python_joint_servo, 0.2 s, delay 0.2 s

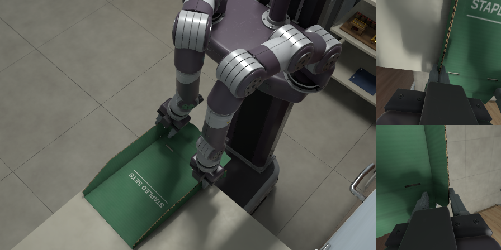R joints -30 61 8 120 75 -17 -43, 333 -104 893, 8 -28 -95, -2 -96 28, 51. L joints -12 57 13 106 0 4 7, 402 118 893, 0 0 -100, -9 -100 0, 7. Torso joints 854. Base. Camera 964 441 2192, -44 -32 -84, -65 76 5
right.servo_j([-0.528, 1.063, 0.132, 2.100, 1.308, -0.304, -0.746])
right.gripper.move(0.051)
left.servo_j([-0.207, 0.992, 0.233, 1.844, -0.009, 0.073, 0.126])
left.gripper.move(0.007)
torso.move(0.854)
base.move(0.000, 0.000, 0.000)

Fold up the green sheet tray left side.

right.servo_j([-0.366, 0.838, 0.513, 1.966, 0.595, -0.266, -0.155])
right.gripper.move(0.054)
left.servo_j([-0.208, 0.992, 0.232, 1.844, -0.011, 0.075, 0.127])
left.gripper.move(0.004)
